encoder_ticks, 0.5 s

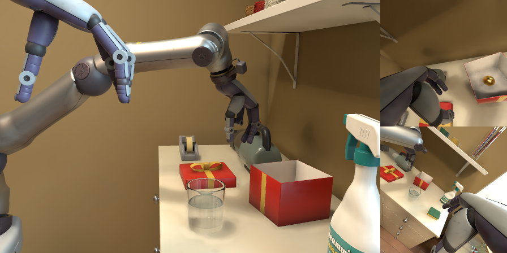R joints -35 -6 99 -33 65 28, 396 -214 304, 0 0 -100, 99 15 0, 106, tips 16 -12 136, 28 115 137, 5 116 138, -18 116 134. L joints -19 53 38 -40 78 58, 683 189 148, -11 -15 -98, -78 -60 18, 46, tips 16 -20 137, 25 -82 138, 5 -82 138, -11 -30 88. Camera 536 -680 354, 2 98 -20, 100 -2 1
1654,1980,3180,1671,2783,2368,106,16,-12,136,28,115,137,5,116,138,-18,116,134,1833,2652,2476,1593,2941,2709,46,16,-20,137,25,-82,138,5,-82,138,-11,-30,88

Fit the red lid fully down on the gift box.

1653,1979,3180,1670,2784,2368,106,16,-12,136,28,115,137,6,116,138,-18,116,134,1827,2642,2522,1499,3056,2915,45,16,-20,137,26,-82,138,5,-82,138,-11,-30,88
